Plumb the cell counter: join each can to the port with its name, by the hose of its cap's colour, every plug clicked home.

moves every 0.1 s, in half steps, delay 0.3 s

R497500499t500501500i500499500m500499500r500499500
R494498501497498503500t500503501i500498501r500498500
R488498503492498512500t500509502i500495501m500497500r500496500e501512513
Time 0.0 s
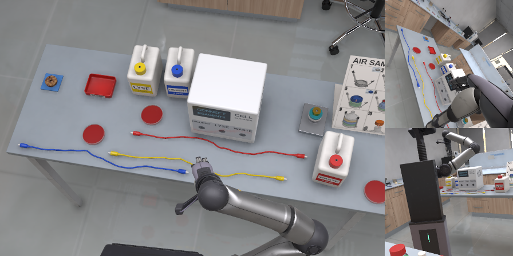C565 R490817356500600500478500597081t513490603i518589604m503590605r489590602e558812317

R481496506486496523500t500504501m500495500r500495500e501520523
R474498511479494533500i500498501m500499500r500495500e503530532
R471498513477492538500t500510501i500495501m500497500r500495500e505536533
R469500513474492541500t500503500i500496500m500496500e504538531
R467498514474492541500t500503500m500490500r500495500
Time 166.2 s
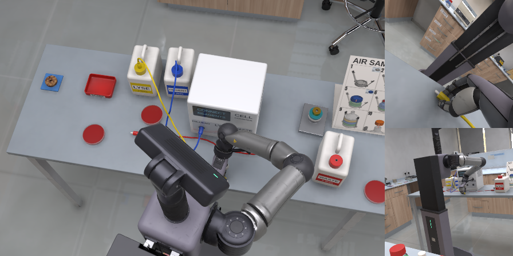C565 R505918394507600500452503412010t513529604i518551606m503551605r489547602e560842373

hold
R498482501
R499462503503498501500
R498450505509492505500
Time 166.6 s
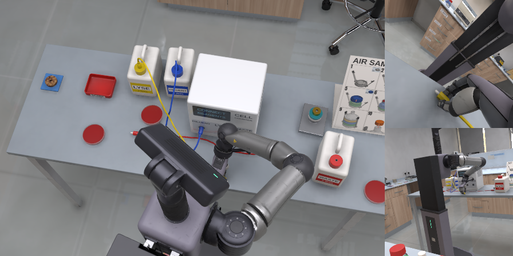C565 R504918394507600500452503412010t514528604i517551606m503551605r490545602e560842373

R496450506518482512500
R496458511525476518500
R495464513528472520500
R496468515528470520500
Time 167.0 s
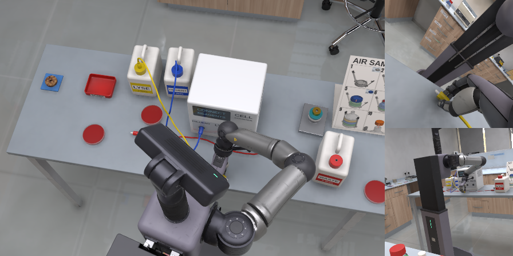C565 R504913394506600502453504412010t514529604i517552606m503551605r490545602e561840372

R496470517529470522500
R496472517529470522500e526498469
R497472519530472524500
R496474517530472524500
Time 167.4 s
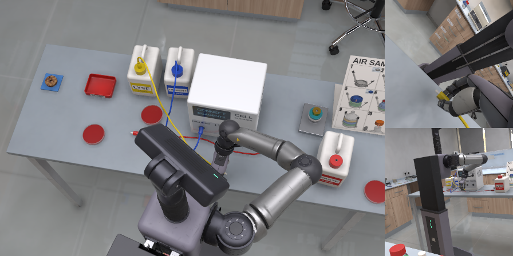C565 R504907397493598517466514407010t514529604i517552606m503550605r490545602e565836369

R495476519531474526500
R495478519532476528500
R493480520532478528500
R493482520532480530500
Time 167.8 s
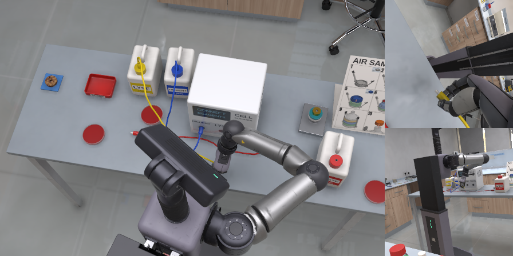C565 R503902400476592531480526406010t514529604i517552606m503550605r490545602e569835364

R493484520534480529500
R495486519534482529500
R495490519535482526500
R496494517537484525500
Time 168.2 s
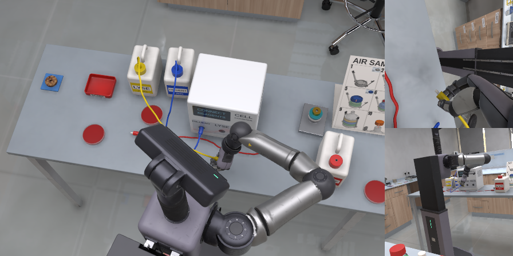C565 R502898404457580542487541410010t514529604i517552606m503550605r490545602e573836358

R498498516537486525500
R499500513540488527500
R499504513541490524500
R498508512543490523500
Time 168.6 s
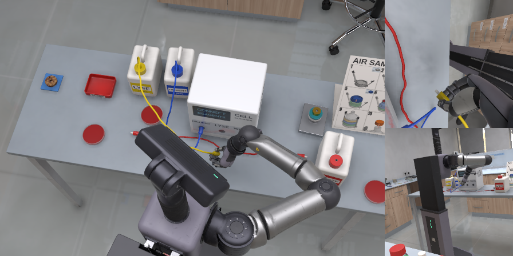C565 R501896407440561551488557418010t514529604i517552606m503550605r490545602e576839351

R500510511541490519500
R502514510542490517500
R503516507545488513500
R506518504546488511500
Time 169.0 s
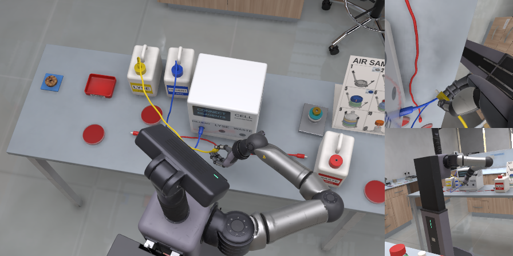C565 R501896410429539559484572433010t514529604i517552606m503550605r490545602e578843344

R504518500546488511500
R506520499546488506500
R506522498545488504500
R508522499546490502500
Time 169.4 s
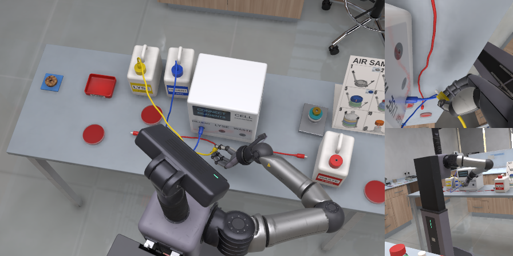C565 R501898411422516560481585452010t514529604i517552606m503550605r490545602e578848338

R508524499548490501500
R509524501548490499500
R508524503547490497500
R506518508541490500500
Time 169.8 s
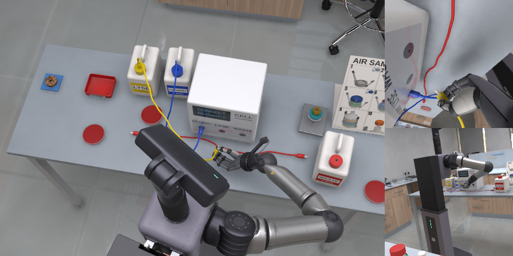C565 R502901411418498557480595475010t514529604i517552606m503550605r490545602e578853332

R502514514535490500500
R497508523524494501500
R494504527515496500500
R493500520
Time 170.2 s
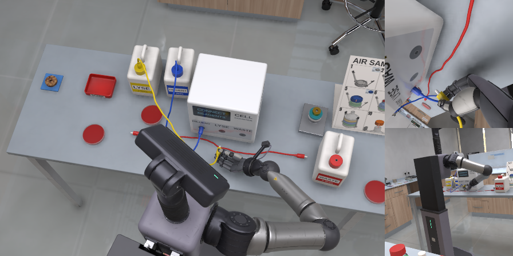C565 R504905411415484549481598500010t514529604i517552606m503550605r490545602e576859328

hold
R497498503
hold
hold
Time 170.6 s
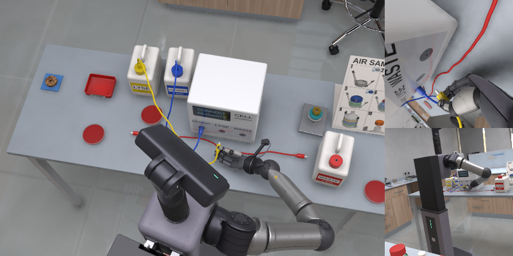C565 R504906415413478544480597510010t514529604i517552606m503550605r490545602e574864329

hold
R500500515504500498500
R504500531506500498500
R506500545507498497500
R508500549507498497500
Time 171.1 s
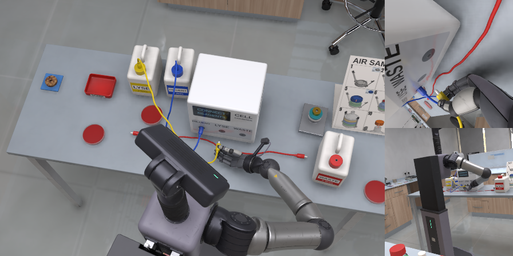C565 R503906416413478544480597510010t514529604i517552606m503550605r490545602e574864329

R507500541
R504500531
R502500521
R503498516
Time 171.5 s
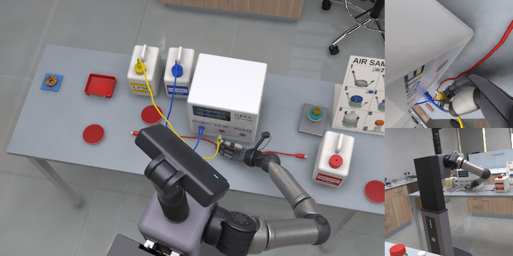C565 R505906423412477542482597514010t514529604i517552606m503550605r490545602e572866334

hold
R501498508
hold
hold
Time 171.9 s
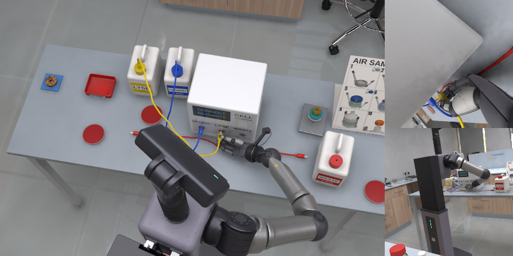C565 R505906426412477542482597515010t514529604i516552606m503550605r490545602e571867337

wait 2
R497498499
R496498491
R493498479
R490500465
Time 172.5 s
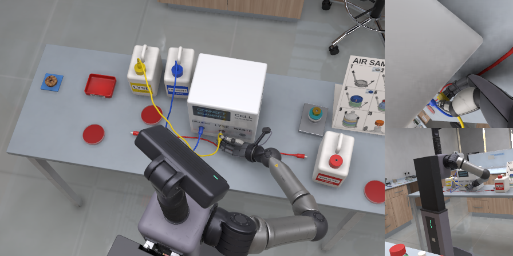C565 R506906426412477542482597515010t513529604i516552606m503550605r490545602e571867337

R491500463
R492500466
R493498479
hold
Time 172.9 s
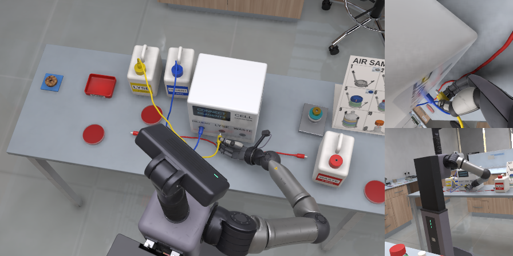C565 R505906422412477543482597515010t514529604i516552606m503550605r490545602e572866335

hold
R500500500
hold
hold
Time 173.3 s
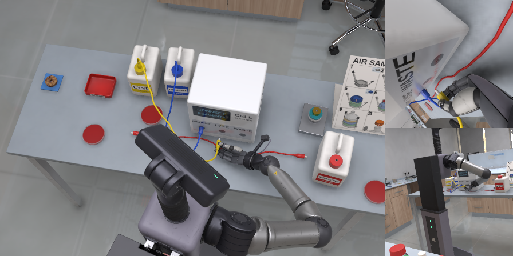C565 R504906419412477543482597515010t514529604i516552606m503550605r490545602e573865331

R504498515503500501500
R511496530503502501500
R512496538
R510496535502502499500
R507498525
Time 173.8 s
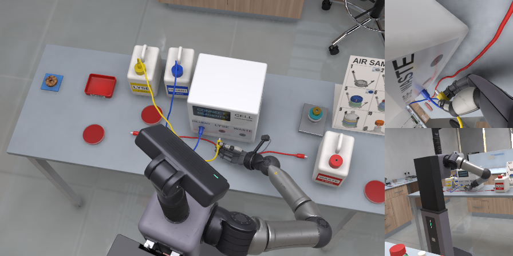C565 R504906419412477542482597515010t514529604i516552606m503550605r490545602e572865331

R504498520
hold
hold
hold
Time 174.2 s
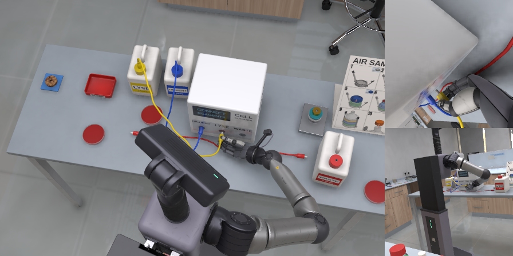C565 R507905425413476543482597517010t514529604i516552606m503550605r490545602e571867335

hold
hold
R499500509t500517493i501486495m500495498r500499499
R502500514t501518492i500485494m500494497r500498499
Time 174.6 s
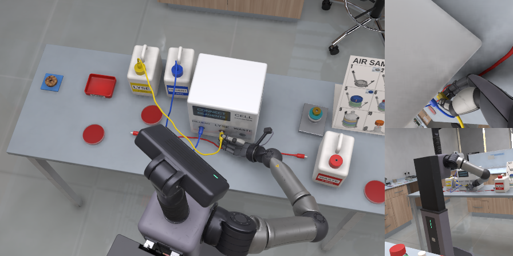C565 R507905426413476543482597517006t514531603i516551606m503549605r490543602e571867336

R502498519t501519492
R502496519r500499500
R502496519i501485495
R502498519r500498499
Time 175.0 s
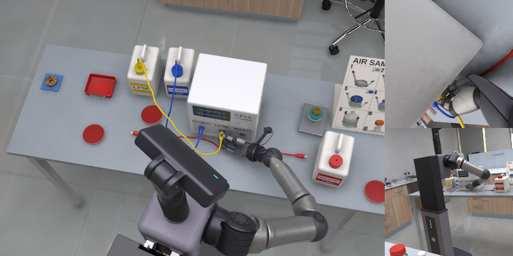C565 R507906427413476543482597517006t514531603i517551606m503549605r490543601e570867337

R503498518
R505496517
hold
R503496512
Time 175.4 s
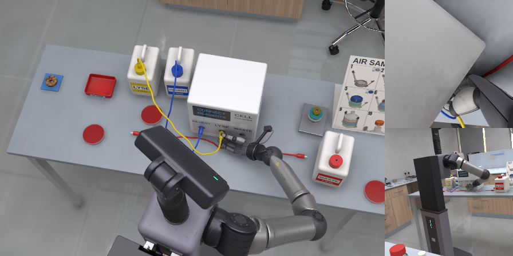C565 R507905428413477542482597516007t512531604i518551606m503550605r489544602e570867338

hold
hold
hold
R502498506
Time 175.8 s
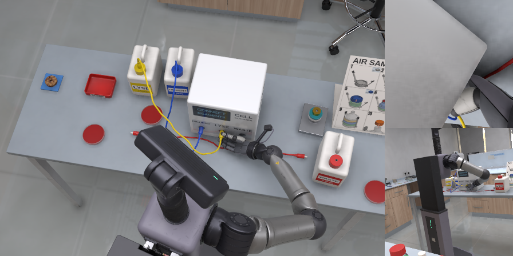C565 R507906429413477543482597516008t513530604i518552606m503550605r489544602e570867338

R499498498
R498498494
R499498494
R499498494
